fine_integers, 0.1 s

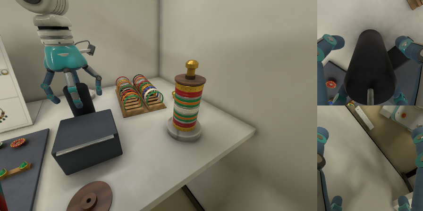R 335 -275 974, 0 0 -100, 30 95 0, 126, tips 0 -73 123, 72 0 123, 0 72 123, -72 0 123. L 280 406 910, -1 0 -100, 89 -46 0, 88, tips 0 50 124, 51 0 123, 0 -51 123, -51 0 123. Base. Head 34 31. Camera 151 51 1065, 70 48 -52, 56 -83 0
33451,-27504,97376,-4753,-31033,11,12610,0,-7257,12321,7239,0,12327,0,7239,12327,-7238,0,12328,27957,40616,90980,-26833,-16285,80,8782,0,5045,12363,5077,0,12313,0,-5077,12313,-5077,0,12313,0,0,0,5987,5495

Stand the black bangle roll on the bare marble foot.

33435,-27500,97380,-4752,-31029,10,12610,0,-7253,12323,7235,0,12329,0,7235,12329,-7235,0,12329,27954,40623,91012,-26833,-16283,71,6923,0,3845,12363,3877,0,12313,0,-3877,12314,-3877,0,12313,2,-1,6,5985,5495
